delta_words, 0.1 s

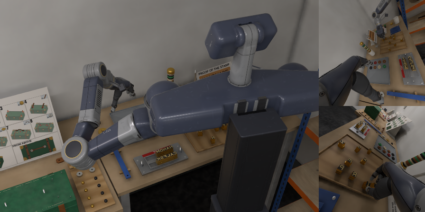R 282 1295 1455, 0 100 0, -95 0 -31, 10, tips 15 29 125, 15 65 125, 6 43 74, -10 40 66, -21 40 59. L -141 1042 1207, 0 100 0, -62 0 -79, 96, tips 15 12 123, 21 -106 124, 4 -106 125, -13 -107 122, -28 -104 102. Base. Camera 2147, 0 66 75, 100 0 0

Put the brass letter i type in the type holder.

R right 1 down 12 tipaway 0 close 1t500500500i500501500m500500500r500500500l499500500 B500500500
